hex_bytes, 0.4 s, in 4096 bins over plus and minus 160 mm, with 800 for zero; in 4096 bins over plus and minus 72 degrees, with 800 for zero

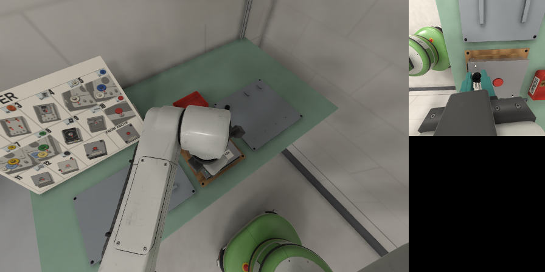R 6 440 115, 0 100 0, -68 0 74, 21. Base. Head -34 64. Camera 540, 0 90 44, 100 0 0

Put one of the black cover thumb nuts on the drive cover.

8287ED85F7F88017E3D46800800800800800
